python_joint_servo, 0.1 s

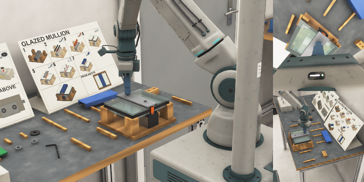R joints -24 39 -38 107 33 45 -76, 552 -43 963, 1 0 -100, 68 -73 1, 0. Torso joints 580. Base. Camera -609 947 1558, 70 -62 -36, -67 -74 -3
arm.servo_j([-0.412, 0.679, -0.664, 1.866, 0.582, 0.789, -1.318])
arm.gripper.move(0.000)
torso.move(0.580)
base.move(0.000, 0.000, 0.000)

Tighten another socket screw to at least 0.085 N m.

arm.servo_j([-0.482, 0.754, -0.762, 1.858, 0.704, 0.822, -0.907])
torso.move(0.579)
